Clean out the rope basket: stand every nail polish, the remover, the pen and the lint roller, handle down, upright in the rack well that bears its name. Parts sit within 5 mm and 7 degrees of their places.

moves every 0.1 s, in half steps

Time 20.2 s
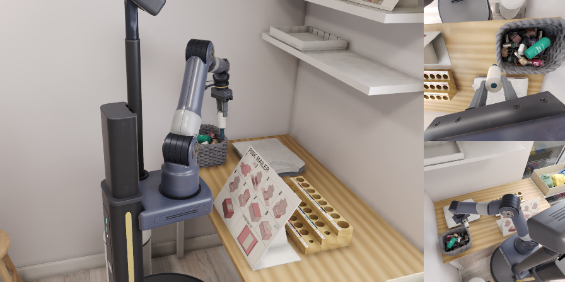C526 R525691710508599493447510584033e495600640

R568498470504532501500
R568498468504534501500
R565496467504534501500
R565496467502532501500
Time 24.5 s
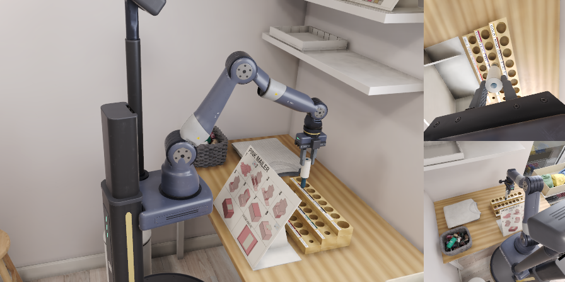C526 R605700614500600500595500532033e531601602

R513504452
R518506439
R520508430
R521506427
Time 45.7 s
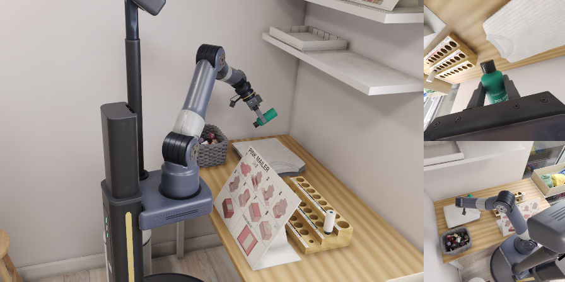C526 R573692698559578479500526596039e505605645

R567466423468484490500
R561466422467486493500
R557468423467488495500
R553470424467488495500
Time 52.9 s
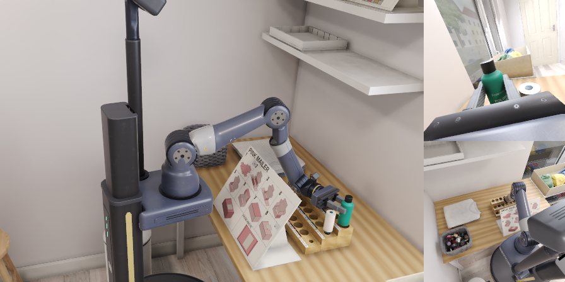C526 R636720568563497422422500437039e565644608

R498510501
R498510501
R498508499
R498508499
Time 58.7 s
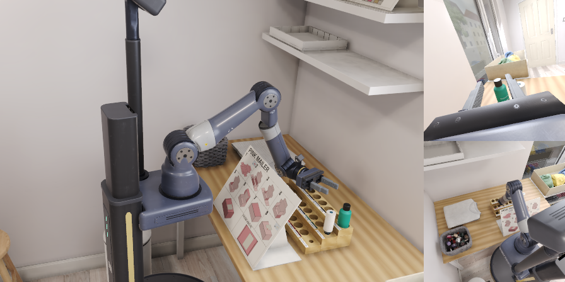C526 R624709584563497422422500437050e556633619

R496494501503502497500
R495488505507502494503
R491478511511506488500
R485470515518508484495
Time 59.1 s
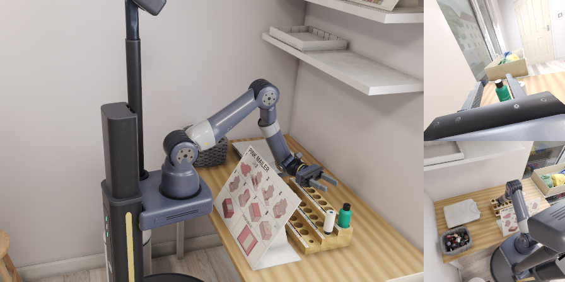C526 R623706586560498420421509440053e555631620

R481464520524510481500
R477462523525512478500
R476462526526514476500
R474464526527514478500
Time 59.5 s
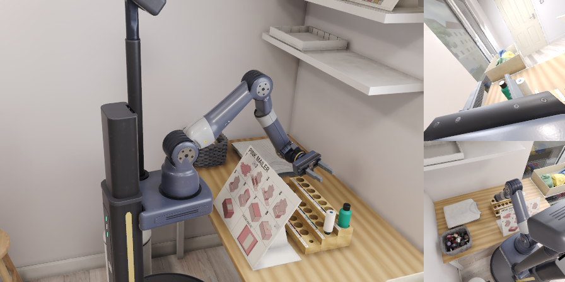C526 R618698591553504415419533451048e548623623

R473466529527512480500
R473468529529512479500
R471472529527512480503
R471472531527512480497
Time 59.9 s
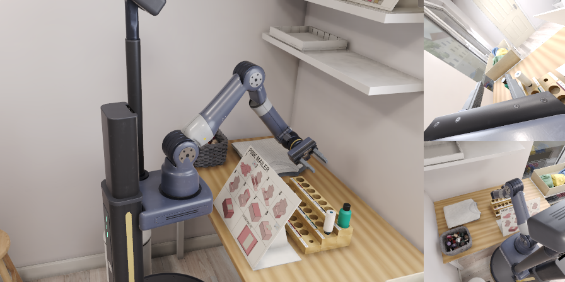C526 R613692597548514413422552465051e541616625

R469474532529514479500
R466476533530514481497
R464478535531512483500
R465480537531512483500
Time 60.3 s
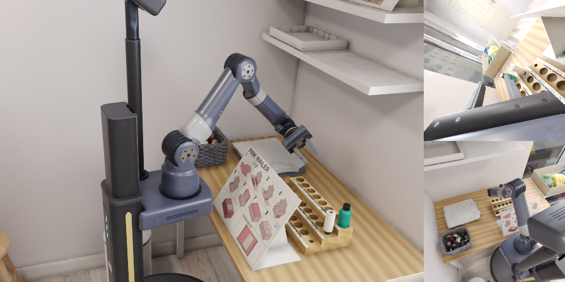C526 R605686606542529414429570489044e532609626

R463482540531514483500
R464488541531514485500
R463492546532512487500
R461498546530512489497
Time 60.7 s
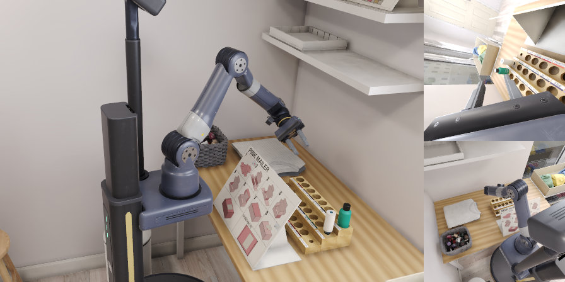C526 R598684615538542418437577510044e524603626

R462502548531514491500
R463504552531514493500
R462508555531514493500
R460512557530512496500
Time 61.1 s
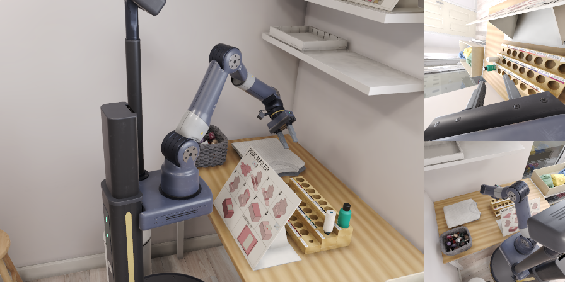C526 R588686628532560427445575537041e518601626

R461516561530512498500
R460516563530514498503
R460518565529514500500
R460520565527514501500
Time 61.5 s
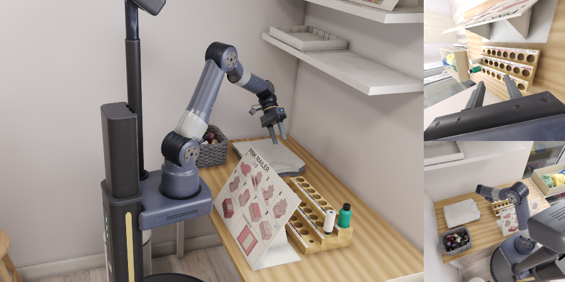C526 R579690643527575439450565558044e515599628

R458524570528514502496
R454528573528514504500
R454530573526514505500
R453530576525514507506
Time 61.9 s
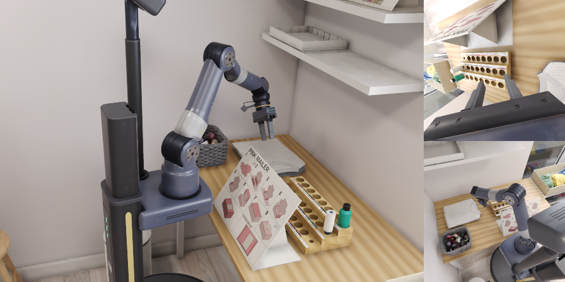C526 R570696660518586453456550575040e513600632

R449532577524516510500
R447534577524516510500
R445536578522516510500
R443538579522518510500
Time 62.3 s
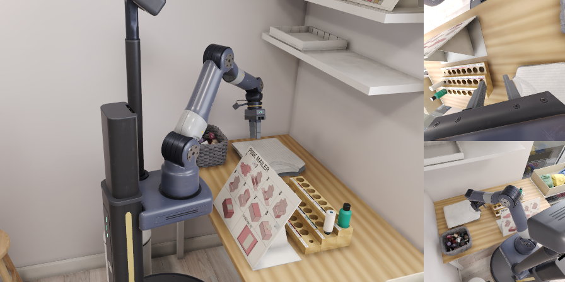C526 R558704677507594466463534587040e512604638

R441540579520518513500
R437540578518518513500
R436540576516520514500
R436540576517520516500
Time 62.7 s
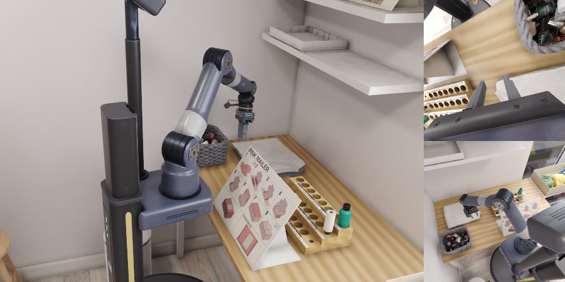C526 R544713695493597479474519595040e512609645

R433538573515520516500
R429536572515520516500
R427534573513522517500
R426532569511522518500
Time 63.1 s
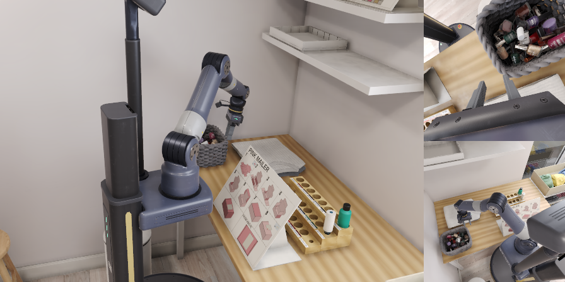C526 R528721712478597490488507599040e511615654

R424530568511522518500
R421530566510524520500
R428526560507522519500
R439522549506518515500
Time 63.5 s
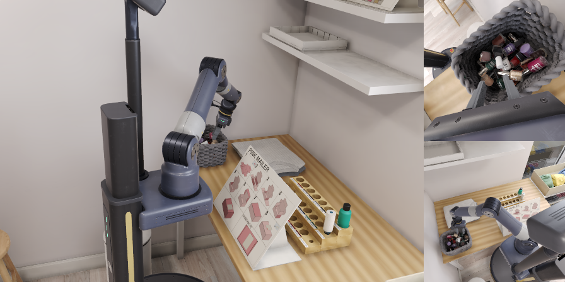C526 R512727726465594500504501600040e508622661

R457514533505514511500
R474506518502508508500
R488502508501504504500
hold
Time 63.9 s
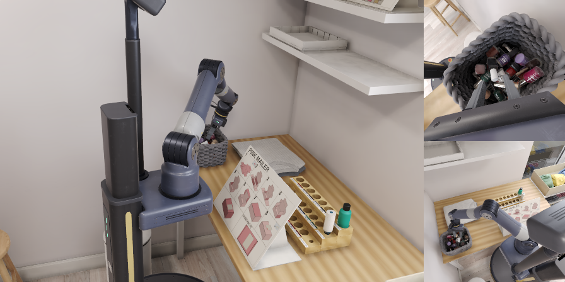C526 R507729730461592504510500600040e507624664

hold
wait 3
R501498496
hold
hold
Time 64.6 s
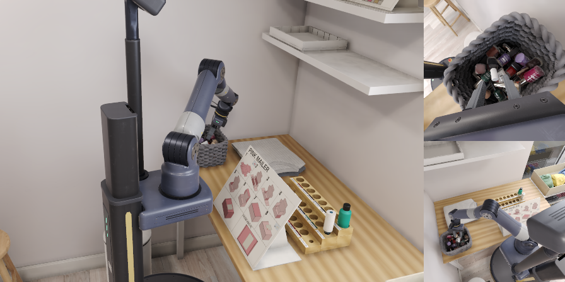C526 R507729730460592504510500600040e507624663

R501498498
hold
R499500498500500500503
hold
R497502497500498500496
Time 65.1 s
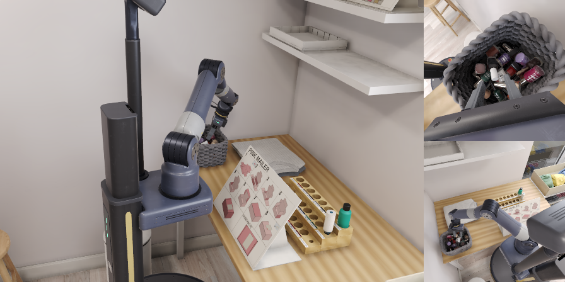C526 R507729730460592504510500600043e507624664

R497506497
R497510497
R495510497502498501496
R495508497
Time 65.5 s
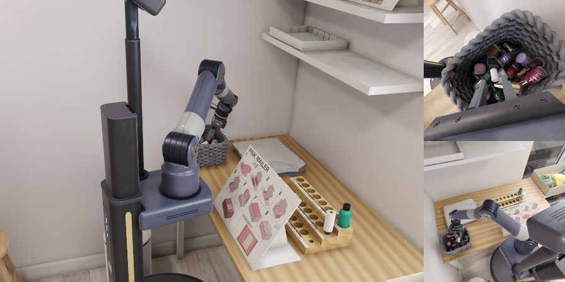C526 R507731730460592504508500600032e507625664

R495508497
R495510497500498500500
R496510499
R498508499
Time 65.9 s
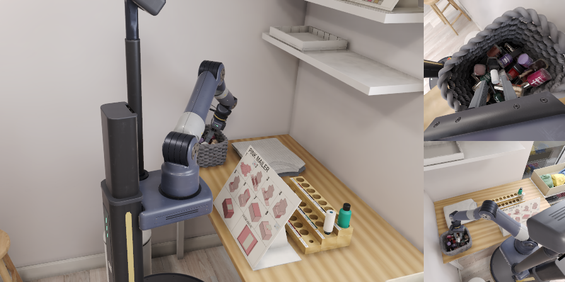C526 R506733730460592503507500600032e507627665

R495508497500500500503
R495508497500498500500
R496508499
R496508499500500500496
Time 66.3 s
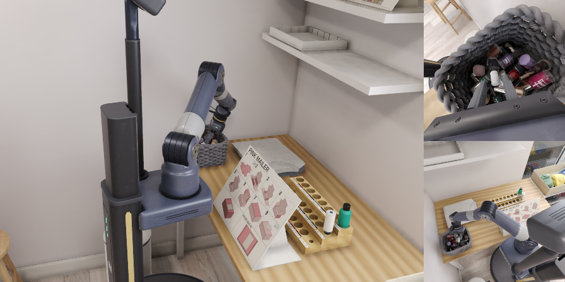C526 R505735730460592503506500600035e507628666

R495508497
R495508497
R495508497
R495508497
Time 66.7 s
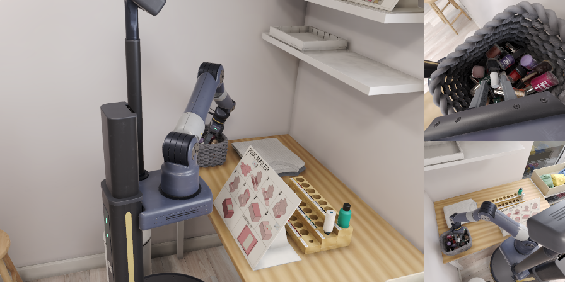C526 R504738730460591503506500600031e506629667

R496506499
R498504499
R498502499
hold
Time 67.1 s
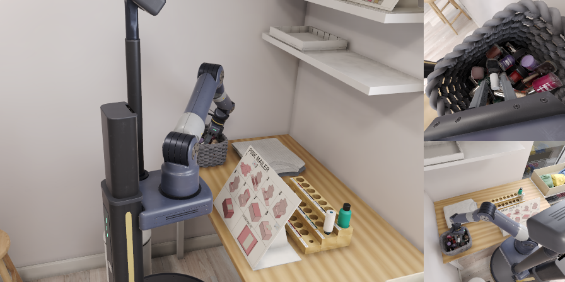C526 R503739730460591503506500600031e506630667

R499500498
hold
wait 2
R499498498500500500496
hold
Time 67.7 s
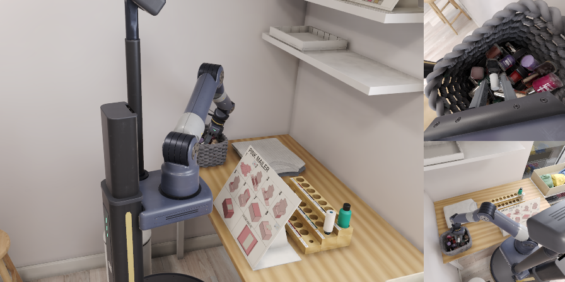C526 R503739730460591503506500600027e506630668

hold
R499498496500500500496
hold
R499498498500500500496
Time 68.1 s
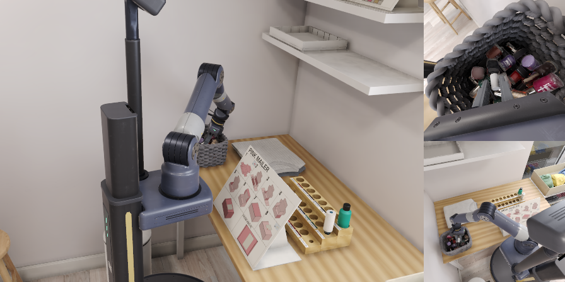C526 R503739730460591503506500600019e506630668

hold
R499498498500500500496
hold
R499498498502500499496
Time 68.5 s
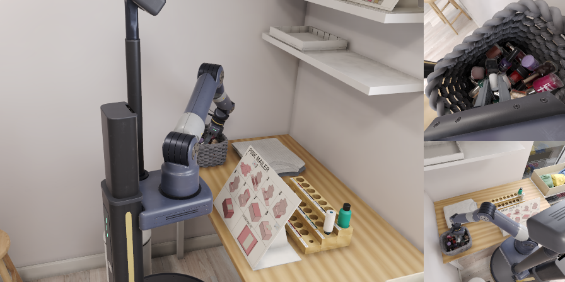C526 R503739730460591502506500600018e506630668

hold
hold
R499496498
R499492498
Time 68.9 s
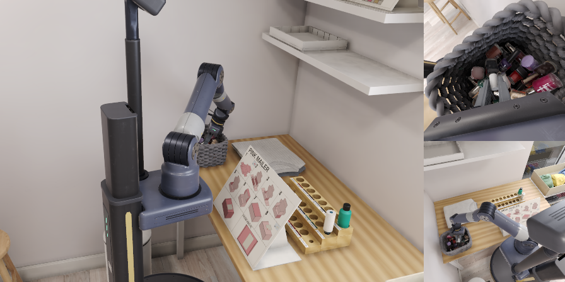C526 R503739730460592503506499600017e506629667

R499486498
R499480496
R501476498499500496500
R501472498499500490500
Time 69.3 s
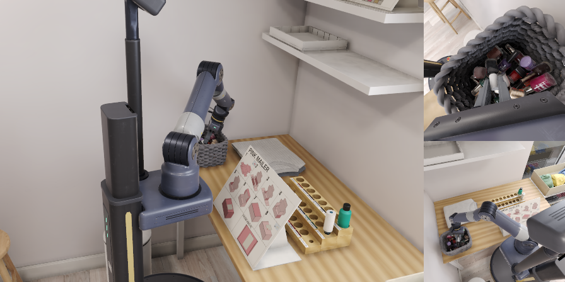C526 R503736730461592503507500600017e505627666

R502468499498500480500
R502468501498500471500
R504468501498500470500
R506468498497500468500
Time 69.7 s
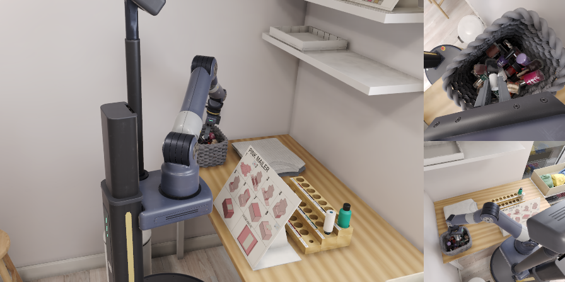C526 R504728730482598501506500600017e499621663

R506470498498500470500
R504474499499500475500
R504482499499500484500
R502488499499500490500
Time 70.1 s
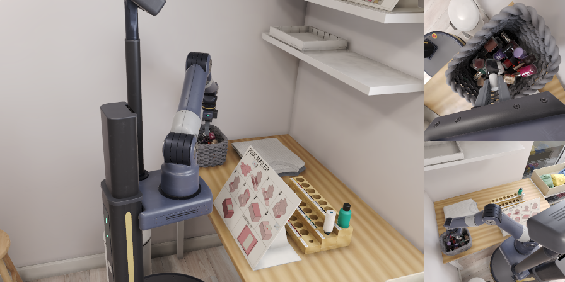C526 R505724730498600500506500600017e494617661

R502494499500500494500
hold
hold
R499498498501500502509
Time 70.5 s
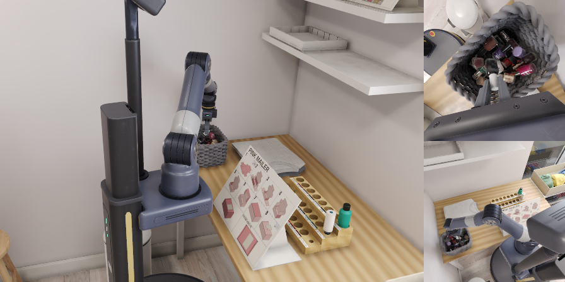C526 R505723730500600500506500600017e493617661

hold
R499498498500500500500
hold
R499498498500500500509
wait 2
R499498496500500500509
hold
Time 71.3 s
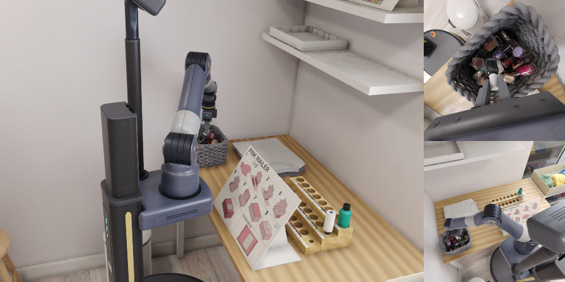C526 R505723730500600500506500600018e493617661

R499498498
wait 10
R499492498500500500506
R501482498
R501468498
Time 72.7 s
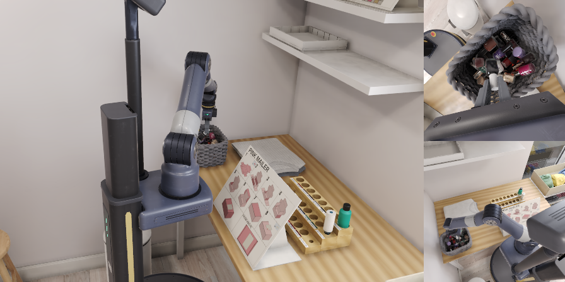C526 R505722730500600500506500600018e493616661

R507458496
R527456492499504496500
R552466487498508494500
R577478478499514490500
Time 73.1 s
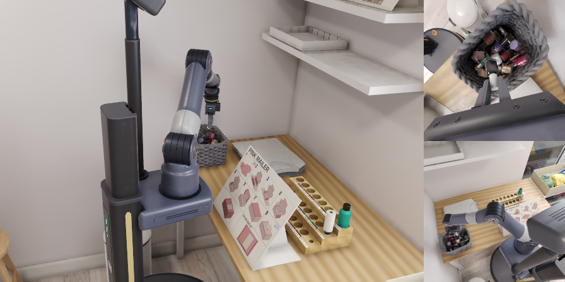C526 R509714729502600500508500600017e495613657

R594486471499516488500
R600490465499516488500
R599492461498516486500
R598492456496518487500
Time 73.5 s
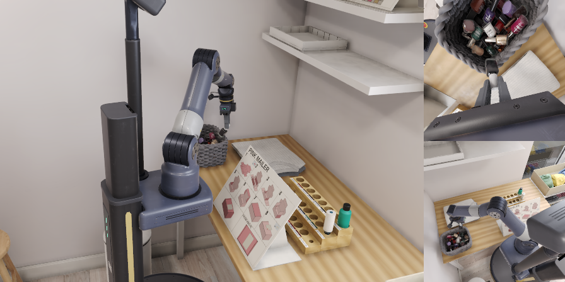C526 R533712722511599497522500598017e502612654

R595490454496518487500
R594486450496516487500
R591484447496516487500
R588486444497516488500
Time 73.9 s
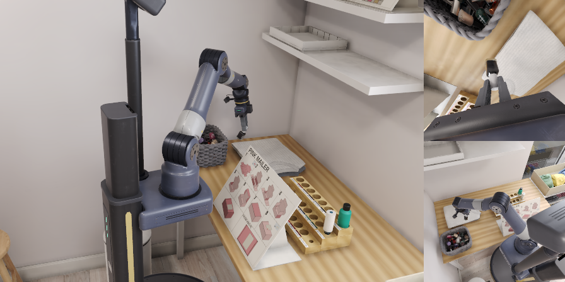C526 R551710713519598493533500594017e509611650

R587486440496516487500
R586488436496518487500
R583490433494518487500
R580492431495516489500
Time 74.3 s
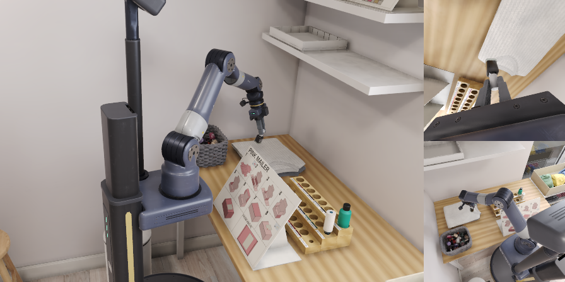C526 R573707698527595486546499589017e515610645

R579492428495516489500
R574490425492516488500
R571490421492516488500
R568494418493516490500
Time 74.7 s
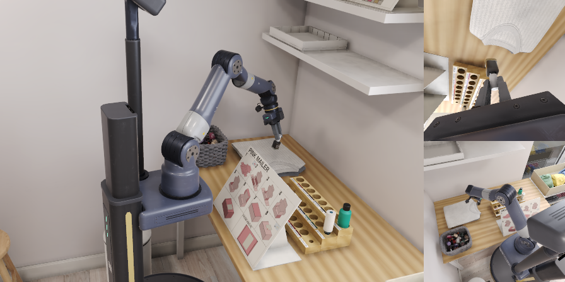C526 R590706682533592478557499582017e522610640

R564496417493516490500
R561496414493516490500
R559496415493516490500
R558498411491516490500
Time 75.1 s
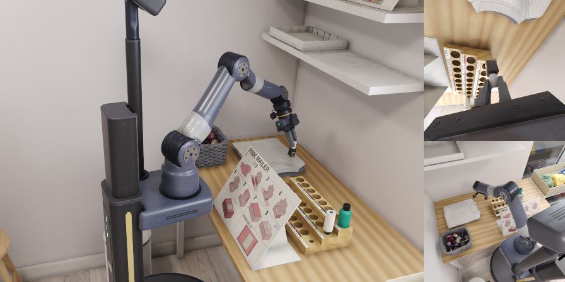C526 R604705664536588469567499575017e528610634

R553500410491514490500
R548500407491514490500
R545500404491514492500
R542502405491514492500
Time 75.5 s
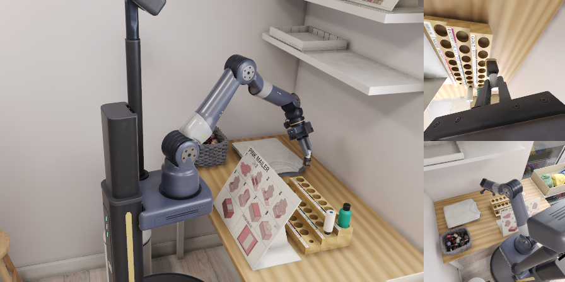C526 R614706646538584460573499568017e533611628

R539504404491514492500
R537504402490514493500
R532502399490514493500
R527502397490514494500
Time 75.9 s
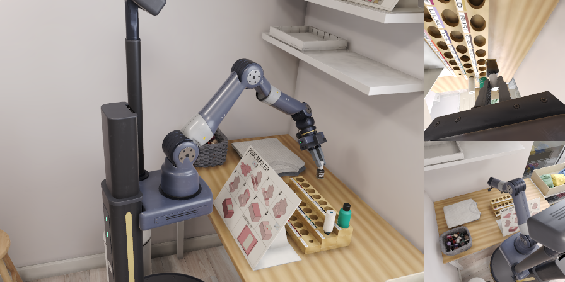C526 R624707622537578449581499559017e539613622

R523502398490512494500
R519504405490512494500
R515508413492512494500
R508514427493508496500
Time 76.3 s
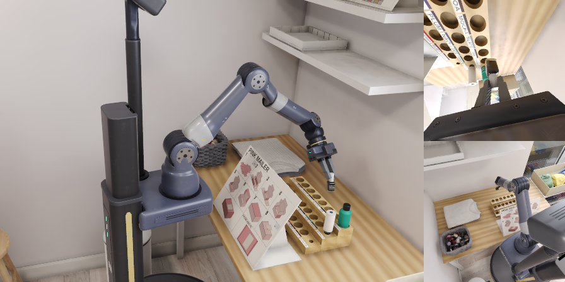C526 R628708601535573441586500551017e544614615

R505522445495506497500
R503530466498504499500
R501534483498502499500
R498534494
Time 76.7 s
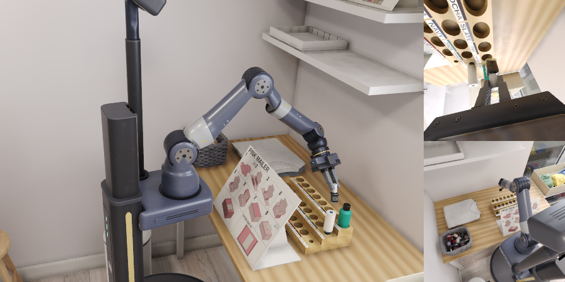C526 R629715593534571438588500548017e548618612

R498528499
R496520499
R498512501
hold
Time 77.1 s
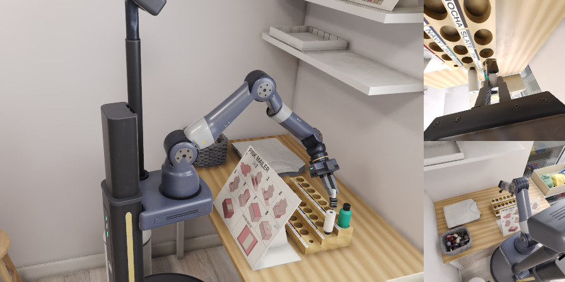C526 R629720593534570438588500548017e550621613

hold
R498498499
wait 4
R496498501
hold
hold
